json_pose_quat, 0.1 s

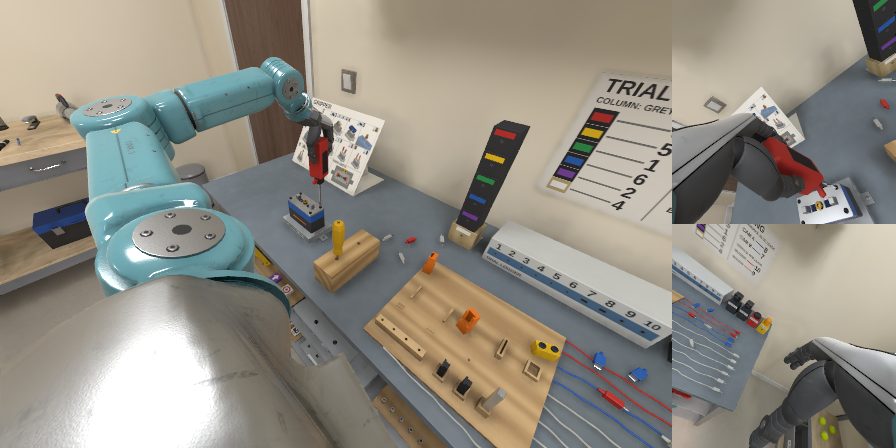R 368 -450 405, 0 0 -100, 100 0 0, 96, tips 15 -12 123, 21 106 124, 4 106 125. L 366 662 276, -1 5 -100, -89 -46 -1, 35, tips 15 -20 125, 20 -71 126, 5 -70 126. Base. Head 61 40. Camera 86 72 584, 37 67 -65, 87 -49 0
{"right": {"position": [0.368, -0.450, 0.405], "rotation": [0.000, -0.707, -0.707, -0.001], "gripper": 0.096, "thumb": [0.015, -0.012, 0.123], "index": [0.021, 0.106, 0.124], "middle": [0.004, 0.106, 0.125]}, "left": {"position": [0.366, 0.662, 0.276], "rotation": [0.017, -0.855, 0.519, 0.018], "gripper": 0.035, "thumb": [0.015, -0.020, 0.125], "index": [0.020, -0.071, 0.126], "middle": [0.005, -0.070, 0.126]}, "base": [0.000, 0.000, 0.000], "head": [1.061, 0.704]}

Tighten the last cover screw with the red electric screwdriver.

{"right": {"position": [0.369, -0.449, 0.405], "rotation": [0.000, -0.707, -0.707, 0.000]}, "left": {"position": [0.365, 0.663, 0.266], "rotation": [0.012, -0.850, 0.526, 0.022], "gripper": 0.021, "thumb": [0.019, -0.059, 0.110], "index": [0.020, -0.047, 0.118], "middle": [0.005, -0.057, 0.122]}}
